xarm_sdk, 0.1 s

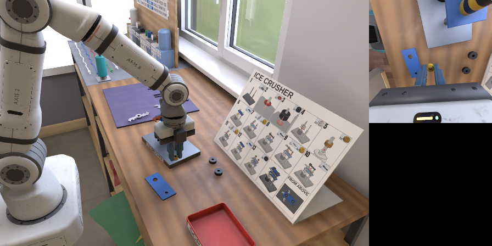R 477 -46 86, 0 0 -100, 99 13 0, 17. Camera 266 -694 643, 29 79 -54, 94 -35 0
arm.set_servo_cartesian([476.6, -45.5, 86.2, 179.8, -0.1, 97.7])
arm.set_gripper_position(129)

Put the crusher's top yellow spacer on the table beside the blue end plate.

arm.set_servo_cartesian([476.0, -47.8, 40.0, 179.4, 0.2, 103.7])
arm.set_gripper_position(0)
